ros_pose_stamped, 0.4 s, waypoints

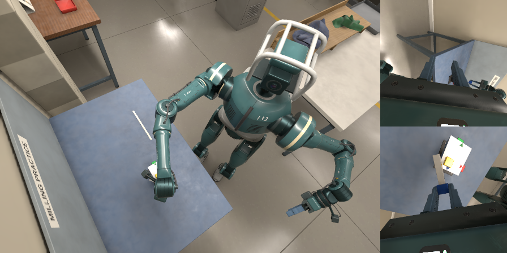R 557 -108 204, -14 -16 -98, -93 -32 19, 23. L 311 396 209, 66 -31 -69, 58 -38 72, 38. Base. Camera 656 3 1092, -40 -20 -90, -60 79 9
right_pose: {position: {x: 0.5574, y: -0.1084, z: 0.2035}, orientation: {x: 0.813, y: -0.572, z: -0.013, w: 0.108}}
right_gripper: {position: 0.0230}
left_pose: {position: {x: 0.3105, y: 0.3957, z: 0.2086}, orientation: {x: 0.800, y: 0.451, z: 0.228, w: 0.322}}
left_gripper: {position: 0.0380}
base: {forward: 0.0000, left: 0.0000, turn_left: 0.000}

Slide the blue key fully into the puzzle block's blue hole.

right_pose: {position: {x: 0.5644, y: -0.0663, z: 0.1640}, orientation: {x: 0.662, y: -0.731, z: 0.071, w: 0.151}}
right_gripper: {position: 0.0000}
left_pose: {position: {x: 0.3105, y: 0.3956, z: 0.2087}, orientation: {x: 0.800, y: 0.451, z: 0.228, w: 0.323}}
base: {forward: 0.0000, left: -0.0002, turn_left: 0.000}
